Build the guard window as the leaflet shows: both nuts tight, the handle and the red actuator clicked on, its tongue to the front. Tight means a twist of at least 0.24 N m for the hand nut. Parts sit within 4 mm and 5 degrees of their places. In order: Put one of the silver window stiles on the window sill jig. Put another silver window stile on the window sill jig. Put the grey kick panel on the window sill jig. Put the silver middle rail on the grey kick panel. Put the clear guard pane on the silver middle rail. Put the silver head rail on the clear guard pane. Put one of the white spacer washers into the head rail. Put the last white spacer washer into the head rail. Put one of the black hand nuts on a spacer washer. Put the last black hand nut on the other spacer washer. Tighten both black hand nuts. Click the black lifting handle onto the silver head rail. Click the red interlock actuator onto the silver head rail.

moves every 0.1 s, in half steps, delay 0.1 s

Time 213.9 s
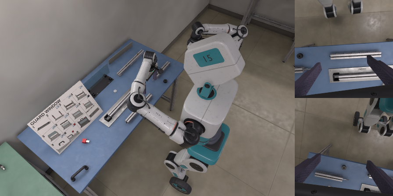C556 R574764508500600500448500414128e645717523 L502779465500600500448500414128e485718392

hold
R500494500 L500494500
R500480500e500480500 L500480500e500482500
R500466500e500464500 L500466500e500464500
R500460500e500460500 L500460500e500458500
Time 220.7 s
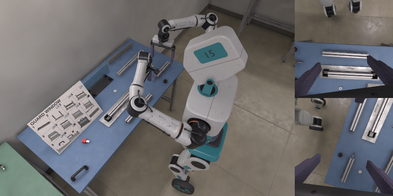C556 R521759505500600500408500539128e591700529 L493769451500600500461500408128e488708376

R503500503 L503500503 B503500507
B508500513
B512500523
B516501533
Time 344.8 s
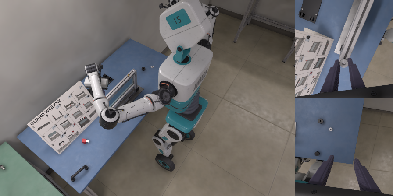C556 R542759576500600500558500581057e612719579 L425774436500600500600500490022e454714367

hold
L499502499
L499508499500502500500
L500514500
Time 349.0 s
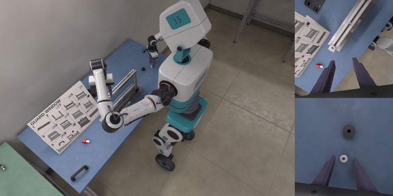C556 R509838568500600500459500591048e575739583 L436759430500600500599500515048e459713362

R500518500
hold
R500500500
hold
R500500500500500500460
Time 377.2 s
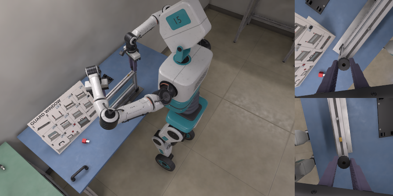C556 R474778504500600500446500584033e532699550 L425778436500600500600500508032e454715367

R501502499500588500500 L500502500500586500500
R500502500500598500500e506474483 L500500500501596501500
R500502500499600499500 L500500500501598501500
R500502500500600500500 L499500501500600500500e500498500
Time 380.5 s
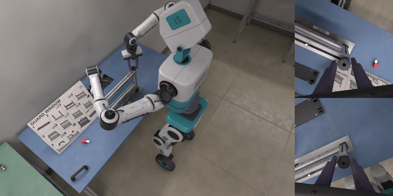C556 R474778503500600500585500552041e534687541 L425778437500600500516500401041e454717367

R500500500500406500500e494520520 L500500500500400500500e501492501
R500500500500406500500 L500500500500398500500
R500500500500406500500 L500500500500398500500
R500502500500404500500 L500500500500400500500
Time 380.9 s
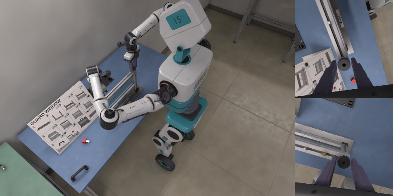C556 R474778503500600500520500598041e533693546 L425778437500600499586500450041e454716367

R500502500500404500500 L500500500500400500500e501494501
R500500500500406500500 L500500500500400500500
R500500500500406500500e496518510 L500500500501398501500
R500500500500406500500 L500500500501398501500
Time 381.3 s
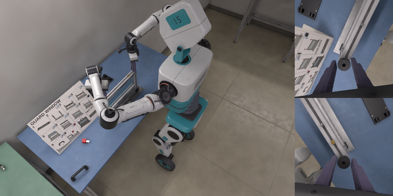C556 R474778504500600500457500590041e532698549 L425778437500600499599500516041e454715367

R500500500500406500500 L500500500501400499500e503490500
R500500500500406500500 L500500500501400499500
R500500500500406500500 L500500500500400500500
R500502500501406499500 L500500500500400500500
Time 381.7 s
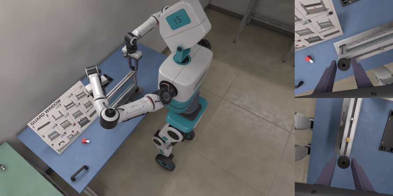C556 R474778504500600500408500538041e531703552 L425778437500600500560500580041e454714367

R500500500501404499500 L500500500500398500500
R499500499500404500500e496514504 L500500500500398500500e501492501
R500500500499406499500 L500500500500400500500
R500500500500406500500 L500500500500400500500
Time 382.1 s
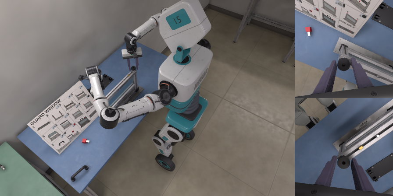C556 R474778503500600500406500466041e530707553 L425778437500600500486500599041e455713367

R500502500500406500500 L500500500500400500500
R501500499500406500500 L500500500499400499500
R500500500500406500500 L500500500499398499500
R500500500500404500500e497508500 L500500500500398500500
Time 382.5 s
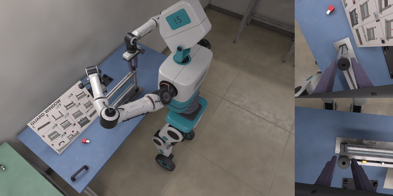C556 R474778503500600500453500412041e529711554 L425778437500600499420501560041e454713368

R500500500500404500500 L500500500500400500500
R500500500500406500500 L500500500500400500500
R500502500501428499500 L500500500500422500500
R500500500500466500500 L500500500500464500500
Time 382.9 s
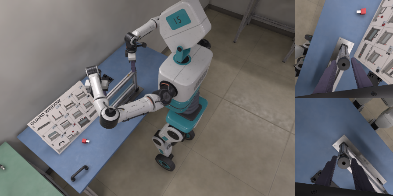C556 R474778504500600500517500402041e529714555 L425778437500600500400500494041e455713367

R501500499500492500500
hold
hold
R499500501500500500485 L500500500500500500485
hold
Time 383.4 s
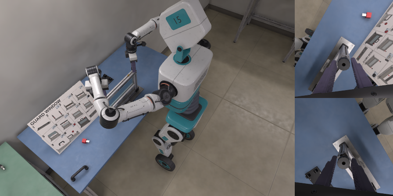C556 R474778503500600500521500402041e529714555 L425778437500600500400500490041e455713367

R500500500
hold
hold
hold
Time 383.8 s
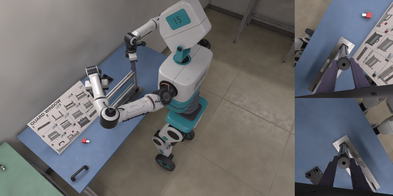C556 R474778503500600500521500402032e529714555 L425778437500600500401500490032e455713367

R500500500500522500500 L500500500500524500500
R500500500500562500500 L500500500500566500493
R500500500500588500500 L500500500500592500504e499502501
R500500500500594500500 L500502500500600500500
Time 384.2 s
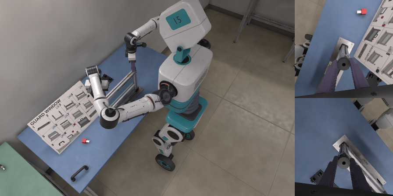C556 R474778503500600500490500401032e529712554 L425778437500600500403500523032e454713367

R500500500500594500500 L500502500500602500500
R500500500500596500500e504480496 L500500500500602500500
R500500500500596500500 L500500500500602500500
R500500500500594500500 L500500500500602500500e500500500
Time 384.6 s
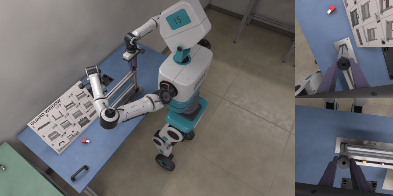C556 R474778503500600500426500433032e530709554 L425778437500600500447500585032e454715367

R500500500500594500500 L500500500500600500500
R500500500500596500500 L500500500500600500500
R500500500500596500500e504476490 L500502500501602501500
R500500500500594500500 L500502500501602501500e501500499
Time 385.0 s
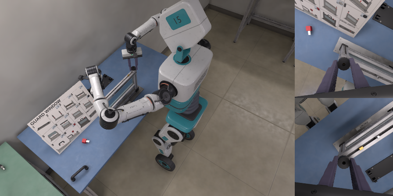C556 R474778503500600500400500509032e531705552 L425778436500600500532500595032e454716367

R500500500500594500500 L499500501500602500500
R500500500500596500500 L499500501500602500500
R500500500500596500500 L500500500500602500500
R500500500500594500500 L500500500500602500500e500504497
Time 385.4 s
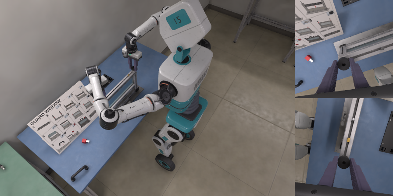C556 R474779503500600500433500574032e532700551 L425778436500600499590500544032e454716367

R500500500500594500500 L500500500500602500500
R500500500500596500500 L500500500500602500500
R500500500500596500500e504474482 L500500500500602500500e500500500
R500500500500594500500 L499500501500602500500
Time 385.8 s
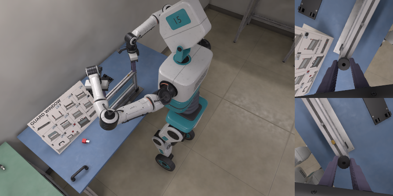C556 R474779503500600500490500600032e533695548 L425778436500600499597500477032e453717367

R500500500500594500500 L499500501500602500500
R500500500500596500500 L500500500500602500500
R500500500500596500500 L500500500500602500500e500500500
R500500500500594500500 L500500500500600500500
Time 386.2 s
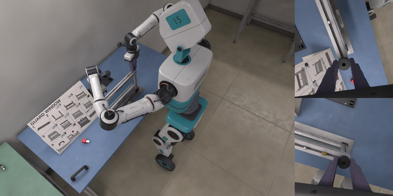C556 R474779503500600500567500574032e534690544 L425778436500600499544499410032e453718367

R499500501500594500500e504472473 L500500500500600500500
R500500500500596500500 L500500500500602500500
R500500500500596500500 L500500500500602500500
R500500500500594500500 L500500500500602500500e500500500
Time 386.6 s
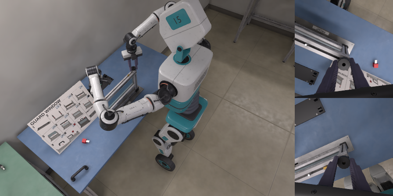C556 R474779503500600500599500510032e535684538 L425778436500600499468499405032e453719367

R500500500500594500500 L500500500500602500500
R500500500500594500500 L500500500500602500500
R500500500500572500500 L500500500500578500500
R500500500500534500500 L500500500500536500500
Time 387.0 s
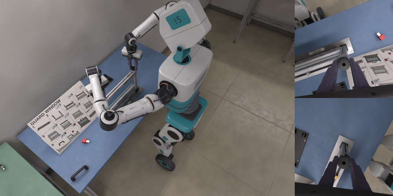C556 R474779503500600500585500447032e536680531 L425778436500600499414500450032e453719367

hold
hold
R500500500500500500510 L500500500500500500510
R500500500500500500509 L500500500500500500509
hold
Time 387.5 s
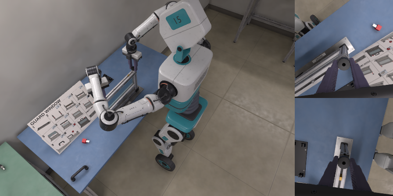C556 R474779503500600500583500444033e536679531 L425778436500600499412500453034e453719367

hold
R500498500500492500500 L500500500500492500500
R500500500500458500500 L500500500500456500500e501492501
R499500501500420500500 L500500500500416500500
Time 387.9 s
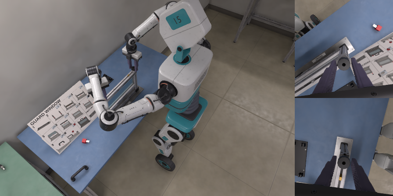C556 R474778503500600500586500450041e536680533 L425778436500600499415500447041e453719367

R501500501500402500500 L500500500500398500500
R500500500500400500500 L500502500500396500500
R500502500500402500500 L500500500500396500500e501496499
R499500501500402500500 L500500500500396500500
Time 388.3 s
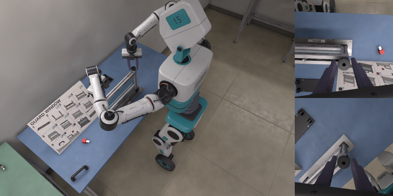C556 R474779503500600500598500521041e534686540 L425779436500600499476499403041e453718367

R500500500500400500500 L500500500500396500500
R500500500500400500500e494522520 L500500500500396500500e501494499
R501500499500400500500 L500500500500396500500
R501500499500400500500 L501500501500396500500
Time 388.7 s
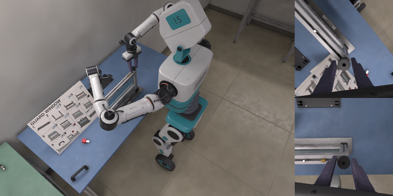C556 R474778503500600500547500588041e533692545 L425778436500600499562499421041e453717367

R500502500500402500500 L501500501500396500500e503496497
R499502501500402500500 L500500500501396501500
R500500500500400500500 L500500500501396501500
R500500500500400500500e494520511 L500500500500396500500e501494499
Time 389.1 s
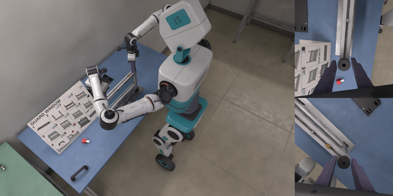C556 R474779504500600500472500596041e532698549 L425778437500600499600500490041e453717367

R500500500500400500500 L500500500500394500500
R500500500500400500500 L500498500500394500500
R500500500500402500500 L500500500500396500500
R501500499500402497500 L499502499500396500500e503492500
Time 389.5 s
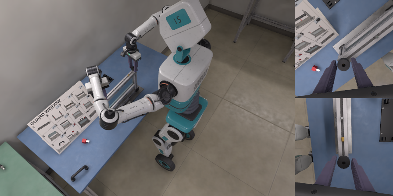C556 R474779504500600500413500550041e531703552 L425778437500600499575500566041e453716367

R501500499500400497500 L499502499500396500500
R500500500500400500500e497514506 L500498500500396500500
R499502501500400500500 L501498501500396500500
R499500499500400500500 L501500501500396500500
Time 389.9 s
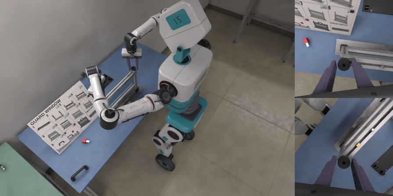C556 R474778504500600500401500484041e530707553 L425778436500600499515501599041e454715367

R500500500500400500500 L500502500500396500500
R500500500500400500500 L499500499500396500500e503492500
R501502499500402500500 L500500500500396500500
R500500500500402500500e497512503 L500500500500396500500
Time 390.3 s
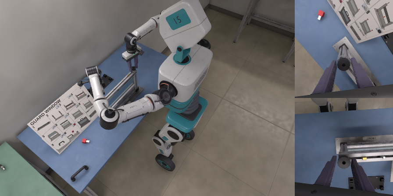C556 R474779503500600500448500415041e529712554 L425778436500600500431500573041e454714367

R500500500500400500500 L500500500500396500500
R500500500500406500500 L500500500500402500500
R500500500500442500500 L500500500500440500500
R500500500
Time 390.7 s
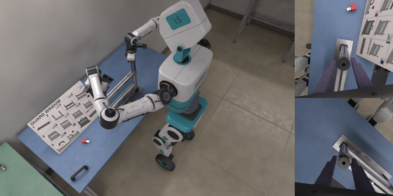C556 R474779503500600500507500400041e529714555 L425779436500600500402500517041e454714367

L500500500500498500500
hold
hold
R500500500501500499485 L500500500500500500485
hold
